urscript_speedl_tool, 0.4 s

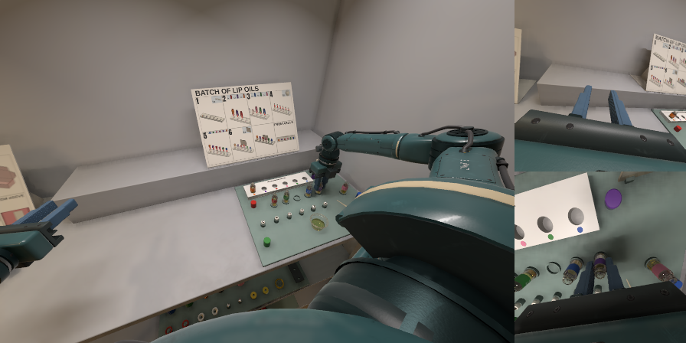R 262 490 531, -1 100 0, 94 1 34, 21. L -435 292 251, -12 14 98, 99 0 13, 32. Base. Head -37 38. Camera 536, 0 61 79, 100 0 0

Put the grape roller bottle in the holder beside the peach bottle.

speedl(in_tool([0.015, -0.022, -0.132, 0.00, 0.00, -0.10]), a=5) # right
rq_move(225) # right
speedl(in_tool([0.000, 0.000, 0.000, 0.00, 0.00, 0.00]), a=5) # left
rq_move(181) # left
set_base([0.000, 0.000, 0.000])
set_head([0.00, 0.00])
